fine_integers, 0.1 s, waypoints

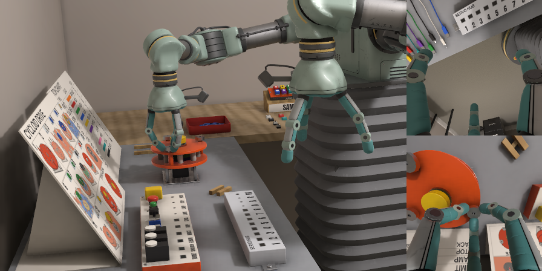R 563 -9 104, -1 0 -100, 63 78 -1, 21, tips 0 -19 146, 15 10 146, -17 9 146. L 379 509 208, 0 0 -100, 0 -100 0, 142, tips 0 82 147, 71 -41 147, -71 -41 147. Base. Camera 780 1525 494, -19 -95 -23, -98 21 -6
56295,-873,10386,-10406,-29595,79,2127,0,-1877,14626,1543,978,14643,-1663,887,14603,37877,50898,20839,31401,18,-36,14210,0,8200,14657,7109,-4104,14653,-7108,-4104,14653,0,0,0

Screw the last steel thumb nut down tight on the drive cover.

56315,-912,10594,2308,-31346,53,2765,0,-2183,14628,1845,1065,14638,-1882,1090,14595,37836,50896,20860,31413,16,-9,14210,0,8202,14656,7110,-4105,14652,-7110,-4105,14652,-70,-30,-2
